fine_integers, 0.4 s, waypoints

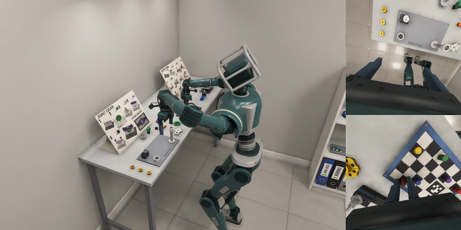R 539 -387 28, 1 0 -100, -80 60 0, 19. L 376 277 265, 0 0 -100, 0 -100 0, 110. Base. Camera -210 1343 1096, 39 -76 -52, -90 -44 -3
53891,-38713,2836,-14094,28021,-31,1871,37646,27663,26498,-31414,-16,-13,11000,0,0,0

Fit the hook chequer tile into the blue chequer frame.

54171,-38821,5776,-14094,28021,-31,2871,37642,27668,26506,-31414,-16,-16,11000,3,5,0
